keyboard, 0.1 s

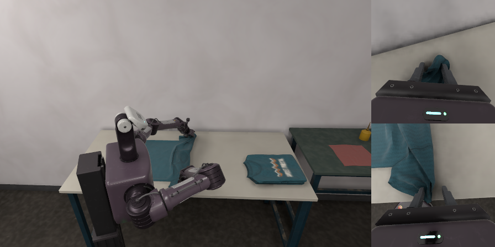R -14 1101 1092, 2 86 51, 100 0 -5, 45. L 18 1102 1710, 32 74 59, 88 0 -47, 45. Base. Camera 1123, -1 50 87, 100 3 0

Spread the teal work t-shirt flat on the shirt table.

-
